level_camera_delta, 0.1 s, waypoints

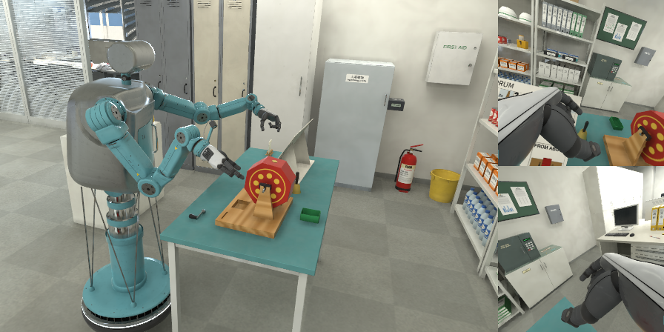R -14 458 1090, 81 57 15, 18 0 -98, 42, tips 15 8 125, 15 85 126, 6 44 74. L 131 473 1697, -2 57 -82, -100 -1 2, 41, tips 15 -8 125, 15 -85 126, 6 -44 74. Base. Camera 756, 2 37 93, 100 -4 0

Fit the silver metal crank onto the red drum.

R500499500501500500504t500496500i501506500m499500510 L500500500500501499500t500500500i500499500m500500498 B500500500
